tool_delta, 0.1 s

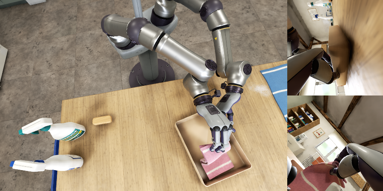R 188 574 18, 3 55 -84, 31 -80 -51, 3, tips 16 39 138, 23 60 139, 5 58 139, -12 53 134. L 275 690 96, 27 46 -84, 89 21 40, 0, tips 17 -43 136, 23 -57 138, 6 -61 138, -12 -53 134. Camera 1619, -12 93 35, 99 13 0

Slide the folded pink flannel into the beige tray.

R501457491508493500497t502523492i499483494m500493496r500500500 L500500500500500500500t503487495i499509497m500503498r500499500
